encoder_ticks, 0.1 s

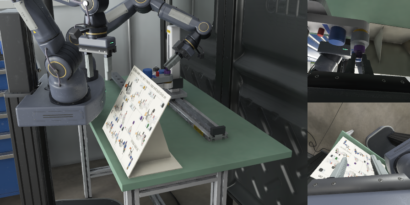R joints 16 -23 -14 118 -23 75 97, 209 -402 332, 0 0 -100, -84 54 0, 60. L joints -5 61 10 59 1 106 42, 458 64 232, -72 -24 -65, 33 -94 -2, 15. Torso joints 581. Base. Camera 346 -1575 664, 3 94 -34, 100 -3 -2
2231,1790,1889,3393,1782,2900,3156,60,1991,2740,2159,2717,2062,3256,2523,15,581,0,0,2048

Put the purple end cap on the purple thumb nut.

2231,1790,1889,3393,1782,2900,3156,60,1990,2741,2159,2718,2062,3255,2523,26,581,0,0,2048
